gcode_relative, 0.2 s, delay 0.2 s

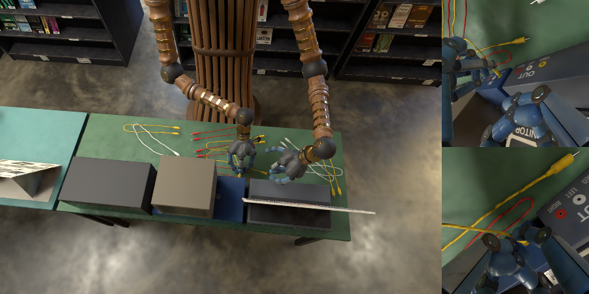R 672 143 843, 61 -1 -79, 79 -1 61, 0, tips 0 16 152, 10 -4 178, 0 -24 111, -9 -4 178. L 696 285 932, 9 -55 -83, -13 82 -56, 0, tips 0 -14 159, 107 0 179, 0 24 113, -20 0 179. Base. Camera 1098 121 2061, -41 -6 -91, -9 100 -3

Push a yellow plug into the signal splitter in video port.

T1 G91 G1 X1.4 Y-1.8 Z0.7
T1 M100 (index) -7.8 6.0 -5.9
T1 M100 (ring) 5.8 6.0 -4.9
